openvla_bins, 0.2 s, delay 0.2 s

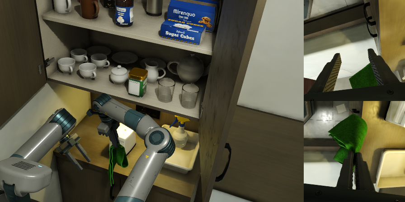R -175 208 1471, 14 77 62, 42 -62 67, 6. L -367 344 1644, 57 81 15, 50 -49 72, 60. Camera 1313, 7 -82 -57

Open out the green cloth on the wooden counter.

128 128 128 128 128 128 8 128 128 128 128 128 128 120
